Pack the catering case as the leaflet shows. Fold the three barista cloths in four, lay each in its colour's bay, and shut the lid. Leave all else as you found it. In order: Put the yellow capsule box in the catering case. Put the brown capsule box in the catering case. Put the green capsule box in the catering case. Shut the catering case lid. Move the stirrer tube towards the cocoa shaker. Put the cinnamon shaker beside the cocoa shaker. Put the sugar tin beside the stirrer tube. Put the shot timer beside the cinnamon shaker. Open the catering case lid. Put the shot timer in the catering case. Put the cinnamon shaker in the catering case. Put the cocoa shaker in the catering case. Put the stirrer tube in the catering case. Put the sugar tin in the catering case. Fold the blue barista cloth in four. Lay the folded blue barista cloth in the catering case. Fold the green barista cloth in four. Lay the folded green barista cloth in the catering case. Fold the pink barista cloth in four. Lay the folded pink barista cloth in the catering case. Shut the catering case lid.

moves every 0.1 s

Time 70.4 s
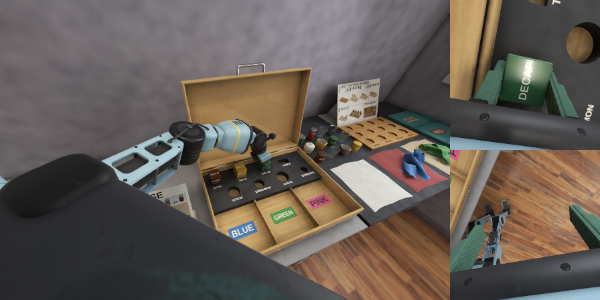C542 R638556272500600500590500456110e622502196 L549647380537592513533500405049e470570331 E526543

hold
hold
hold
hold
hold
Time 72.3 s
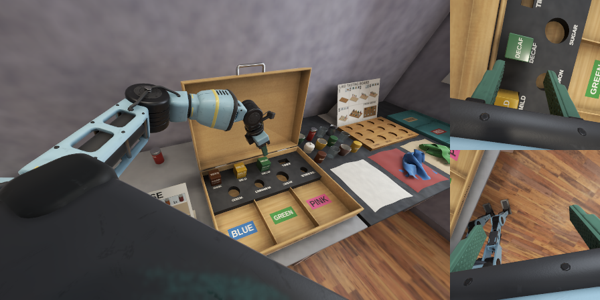C542 R638557272500600500590500456110e622502196 L540617374537592513533500406053e448546339 E526543

L490454489
L490454490
L491454493500500500500e486475497
L491455497502501500500e488475496
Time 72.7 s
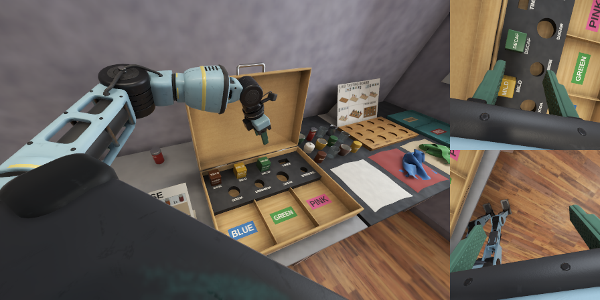C542 R638557272500600500590500456110e622502196 L535594369537592514533501406051e441535338 E526543

L492455503506501499500e489476495
L493455509510501499497
L493454512512501500507
L492455513512501500506
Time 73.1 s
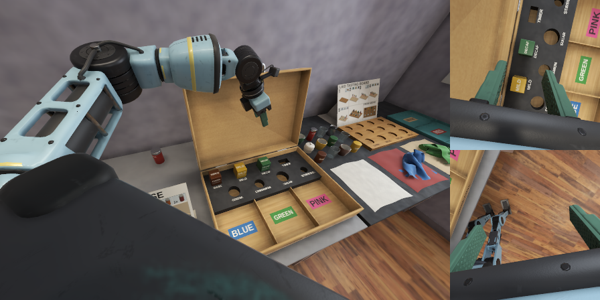C542 R638557272500600500590500456110e622502197 L532574372538589525531513406048e437525336 E526543

L493454514512501499500e491479493
L494454514512501499500e493479493
L493453514512501499500e493481493
L492453514512501499506e493483492
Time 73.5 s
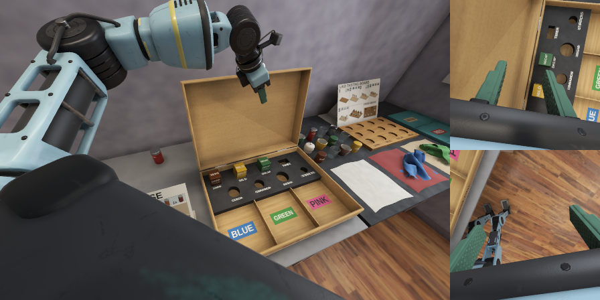C542 R638556271500600500590500456110e622502196 L528553377540583540530529409046e433516332 E526543

L491455516513501499500
L490461519512501499500
L488475527507500500500
L487484536502500500497
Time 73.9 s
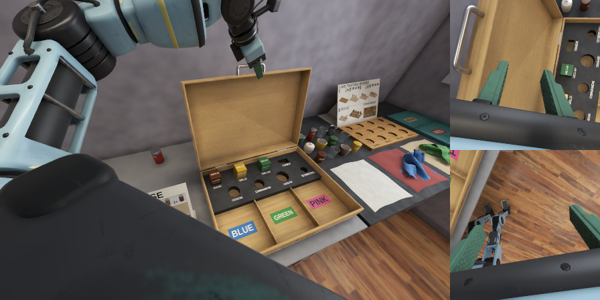C542 R638557272500600500590500456110e622502197 L524537387541575552530543415044e431512331 E526543

L487492542
L488495545
L487496546e518505503
L488496543
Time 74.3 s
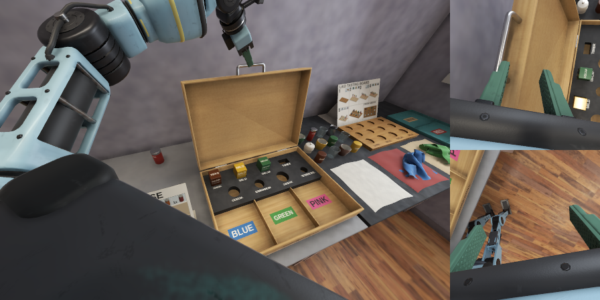C542 R638556272500600500590500456110e622502196 L518534406541575551529542414041e437515332 E526543

L492497527
L498500509501500500503
hold
L499500499501499500497
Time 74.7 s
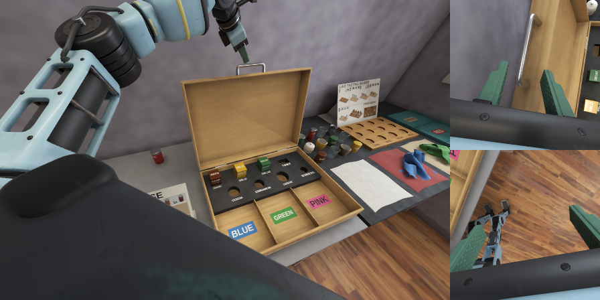C542 R638556272500600500590500456110e622502196 L516533413541575552529543415044e441516333 E526543

hold
L500501500500500500500
hold
hold
hold
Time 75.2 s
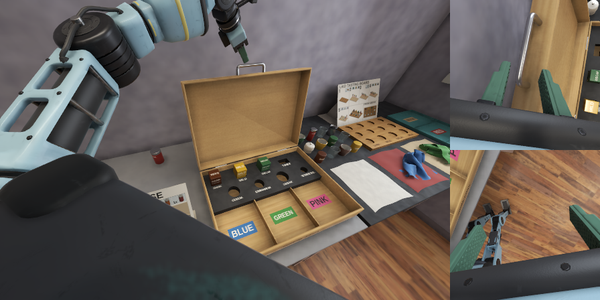C542 R638557272500600500590500456110e622502196 L516533413541575552529543415039e441516333 E526543

L504503504500500500496
L508508507
L510511508500500500497
L510510509500500500493
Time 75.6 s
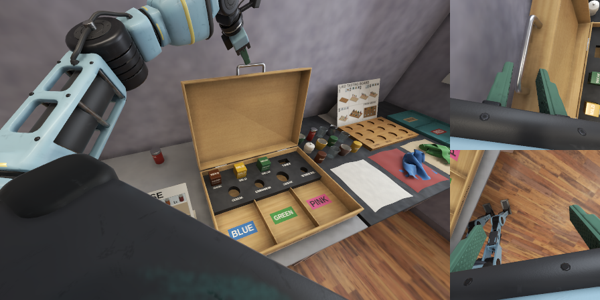C542 R638557272500600500590500456110e622502196 L518536415541575552529543415032e445518334 E526543

L509509509
L508509508
L505505505
hold
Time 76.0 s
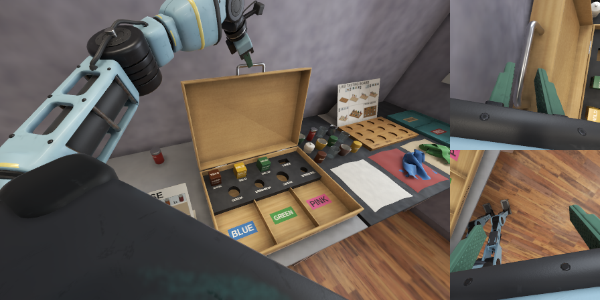C542 R638556272500600500590500456110e622502196 L522540419541575552529543415028e451520334 E526543

L500500500
hold
hold
L501502501
